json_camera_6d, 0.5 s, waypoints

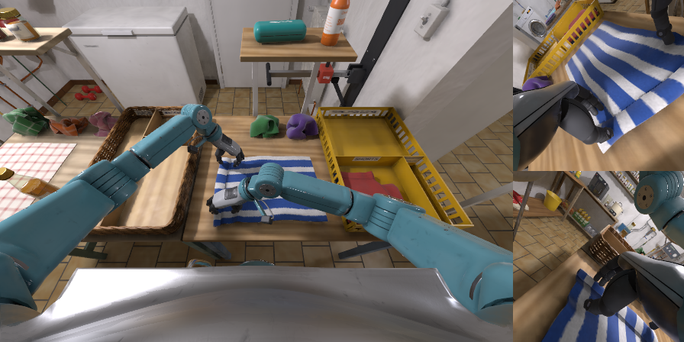R -103 130 562, -18 53 83, -98 -9 -15, 39, tips 15 20 124, 21 74 125, 4 74 125. L -110 -33 667, -20 52 83, -98 -10 -17, 38, tips 15 -20 124, 21 -73 126, 4 -74 125. Base. Head 0 57. Camera 580, 0 -54 -84
{"right": {"position": [-0.103, 0.130, 0.562], "rotation": [0.007, 0.842, -0.540, -0.984, -0.089, -0.151], "gripper": 0.039, "thumb": [0.015, 0.020, 0.124], "index": [0.021, 0.074, 0.125], "middle": [0.004, 0.074, 0.125]}, "left": {"position": [-0.110, -0.033, 0.667], "rotation": [0.002, 0.845, -0.534, -0.980, -0.104, -0.168], "gripper": 0.038, "thumb": [0.015, -0.020, 0.124], "index": [0.021, -0.073, 0.126], "middle": [0.004, -0.074, 0.125]}, "base": [0.000, 0.000, 0.000], "head": [0.001, 1.000]}

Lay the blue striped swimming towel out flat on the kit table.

{"right": {"position": [-0.111, 0.133, 0.574], "rotation": [0.008, 0.840, -0.543, -1.000, -0.001, -0.016], "gripper": 0.034, "thumb": [0.015, 0.023, 0.124], "index": [0.021, 0.072, 0.125], "middle": [0.004, 0.072, 0.125]}, "left": {"position": [-0.122, -0.023, 0.675], "rotation": [0.003, 0.843, -0.537, -0.999, -0.019, -0.035], "gripper": 0.040, "thumb": [0.015, -0.021, 0.124], "index": [0.021, -0.073, 0.126], "middle": [0.004, -0.074, 0.125]}, "base": [0.000, 0.000, 0.000], "head": [0.001, 1.000]}
